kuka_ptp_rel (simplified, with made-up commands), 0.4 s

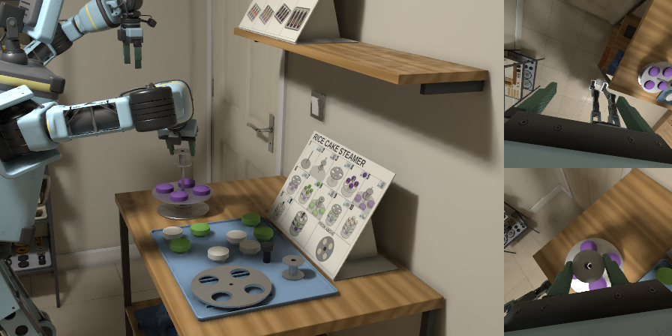R joints 123 44 -108 114 -90 48 18, 495 -103 195, 33 43 -84, 80 -60 0, 54. L joints 134 45 -88 81 -72 115 -139, 481 310 403, 0 0 -100, 0 -100 0, 110. Torso joints 485. Base. Camera -163 -1718 725, 46 83 -32, 88 -48 2

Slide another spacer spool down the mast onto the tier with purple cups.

R: PTP_REL {A1 -2.89, A2 -0.08, A3 -1.29, A4 0.21, A5 -4.09, A6 -2.19, A7 1.44}
R: GRIP(49.7)
